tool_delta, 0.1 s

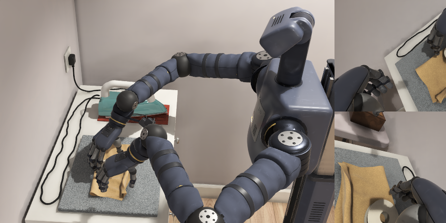R -174 1029 1145, 0 100 0, -69 0 -73, 92, tips 15 -7 124, 21 100 126, 4 100 126, -13 101 122, -27 98 106. L -121 944 955, 0 100 0, 100 0 -6, 60, tips 15 -9 125, 21 -85 125, 4 -84 125, -13 -84 122, -27 -86 109. Camera 1889, 1 58 82, 100 -3 0

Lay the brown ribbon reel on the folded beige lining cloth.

R498487467501500506500t500500500i500500500m500500500r500500500l500503499 L500500500500500500499t500500500i500500500m500500500r500500500l500500500
